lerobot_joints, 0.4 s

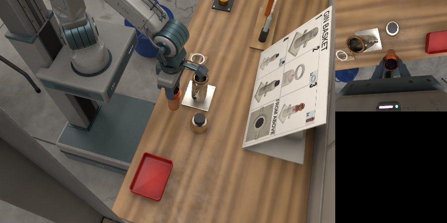R joints 52 11 36 113 -8 58 -8, 450 -145 151, 0 0 -100, -9 -100 0, 38. Torso joints 430. Camera 610 -613 889, -18 46 -87, 95 30 -4
{"j1.pos": 52.2, "j2.pos": 11.3, "j3.pos": 35.7, "j4.pos": 112.7, "j5.pos": -8.0, "j6.pos": 58.4, "j7.pos": -7.6, "grip.pos": 34, "t1.pos": 429.7}

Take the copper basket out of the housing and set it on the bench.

{"j1.pos": 50.3, "j2.pos": 15.6, "j3.pos": 34.0, "j4.pos": 117.2, "j5.pos": -11.5, "j6.pos": 50.3, "j7.pos": -4.7, "grip.pos": 25, "t1.pos": 429.7}
